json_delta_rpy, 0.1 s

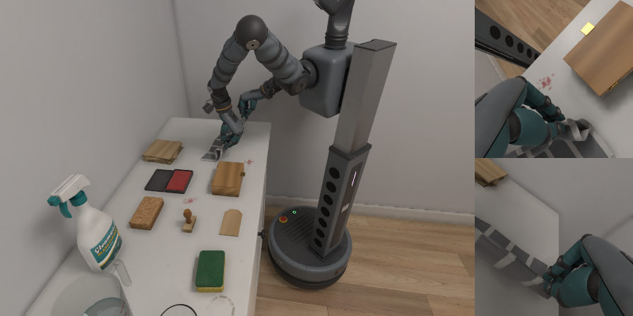R 315 202 890, 20 15 -97, 78 57 24, 0, tips 15 40 124, 21 52 126, 5 49 125, -12 47 122, -28 49 109. L 169 400 890, 30 22 -93, 75 55 37, 0, tips 15 -40 125, 22 -52 126, 8 -50 127, -13 -48 122, -27 -49 109. Camera -558 851 1461, 66 -46 -60, -58 -81 -3

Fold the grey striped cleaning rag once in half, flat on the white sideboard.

{"right": {"position": {"x": -7.0, "y": -4.8, "z": -11.1}, "rotation": {"roll": -0.5, "pitch": 0.7, "yaw": -0.1}}, "left": {"position": {"x": -6.7, "y": -5.4, "z": -10.7}, "rotation": {"roll": -0.1, "pitch": 0.4, "yaw": 0.0}}}
